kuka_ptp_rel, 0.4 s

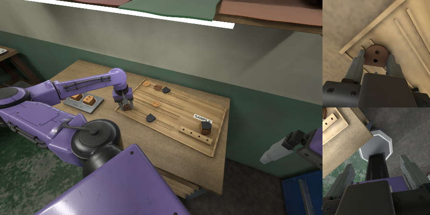R joints 168 25 54 114 5 -96 88, 326 -66 328, 0 0 -100, 0 -100 0, 94. L joints 82 124 82 122 -67 -90 86, 254 543 26, 0 0 -100, 88 -47 0, 45. Torso joints 709. Base. Head 50 51. Camera 99 58 599, 41 48 -78, 77 -64 0

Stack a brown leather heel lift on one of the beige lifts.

R: PTP_REL {A1 0.03, A2 0.07, A3 -0.01, A4 0.06, A5 -0.01, A6 0.00, A7 0.00}
L: PTP_REL {A1 -0.33, A2 0.55, A3 2.58, A4 0.59, A5 2.36, A6 -2.45, A7 0.88}
L: GRIP(33.5)
